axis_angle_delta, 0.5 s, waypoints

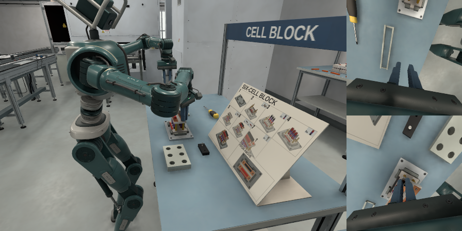R 408 -157 97, 0 0 -100, -74 -68 0, 8. L 375 160 202, 0 0 -100, -100 0 0, 20. Base. Camera 208 -949 484, 16 89 -42, 98 -18 -1

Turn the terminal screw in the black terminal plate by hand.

right position: -0.5 -0.1 0.0; rotation: 0.00 0.00 -1.00 67.2; gripper: 0.0
left position: 0.0 0.0 0.0; rotation: -0.37 0.81 -0.45 0.1
base: 0.0 0.0 0.0
